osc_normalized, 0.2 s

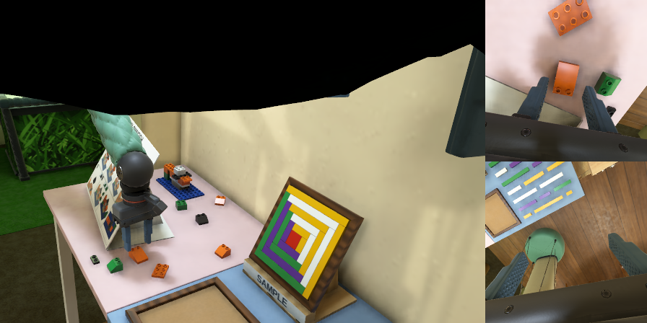R 599 -435 617, 0 0 -100, 0 -100 0, 110. L 531 314 50, 0 0 -100, -93 -37 0, 47. Base. Camera 423 -633 672, 35 86 -38, 93 -35 6

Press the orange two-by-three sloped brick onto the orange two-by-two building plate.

[0.000, 0.000, 0.000, 0.000, 0.000, 0.000, -1.00, 0.000, 0.009, -0.007, 0.000, 0.000, 0.000, 0.14, 0.000, 0.000, 0.000]
